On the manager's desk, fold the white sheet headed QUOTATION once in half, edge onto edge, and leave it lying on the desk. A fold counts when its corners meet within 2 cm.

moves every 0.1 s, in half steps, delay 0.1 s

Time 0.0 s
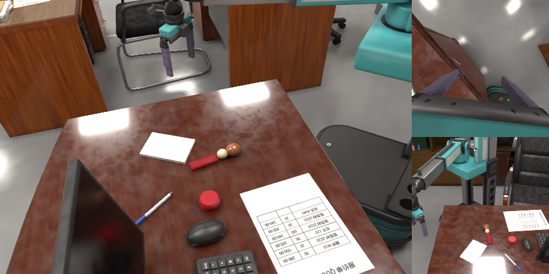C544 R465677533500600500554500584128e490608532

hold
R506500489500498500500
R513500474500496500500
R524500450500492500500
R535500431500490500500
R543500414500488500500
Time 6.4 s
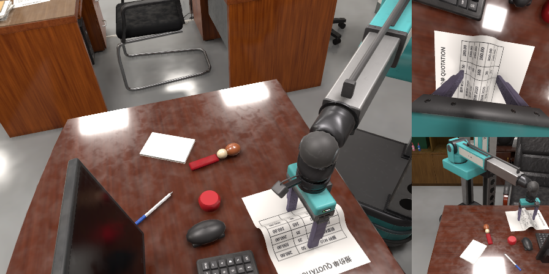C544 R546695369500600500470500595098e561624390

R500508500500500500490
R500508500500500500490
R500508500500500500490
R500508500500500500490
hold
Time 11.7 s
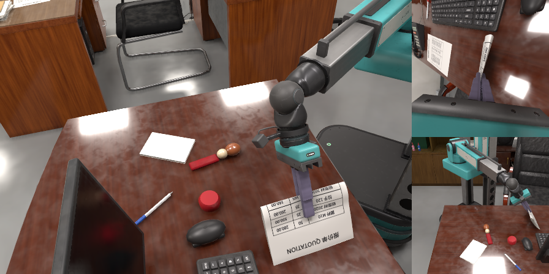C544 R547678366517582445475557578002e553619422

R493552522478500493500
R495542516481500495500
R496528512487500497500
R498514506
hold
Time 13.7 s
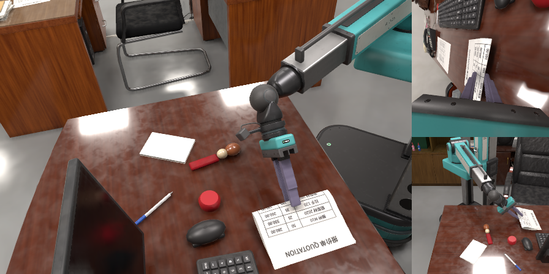C544 R542687382521570432479572566024e547635444

R484450552515500504500
R486434540522500507540
R492420527528500510540
R496416515529500508540
R498424506527500508537
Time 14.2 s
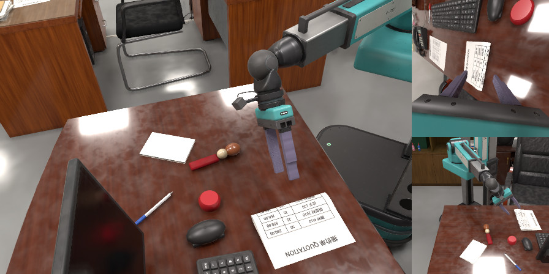C544 R539670393517582445476558578087e546616447

R497440500521500506531
R500458500515498504500
R500472500510500503500
R500486500504500501500
hold
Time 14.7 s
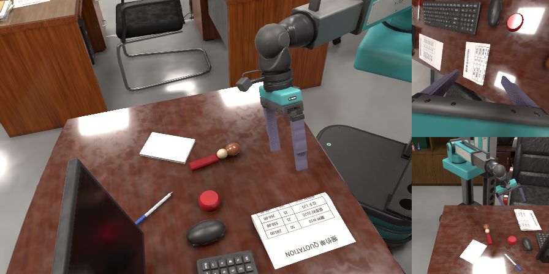C544 R539658393513590458473544586128e548598439

hold
hold
hold
hold
hold
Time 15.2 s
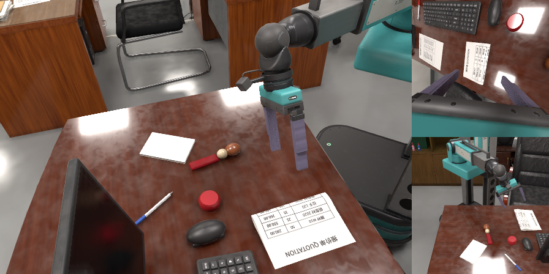C544 R539658393514590458473544586128e548597439

hold
hold
hold
hold
hold
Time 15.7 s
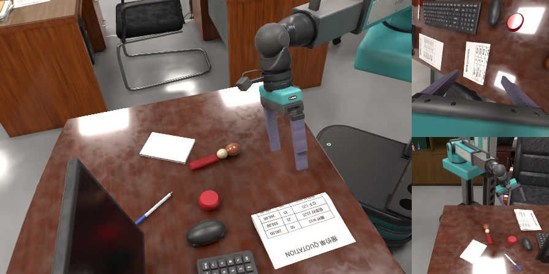C544 R539658393514590458473544586128e548598439

done
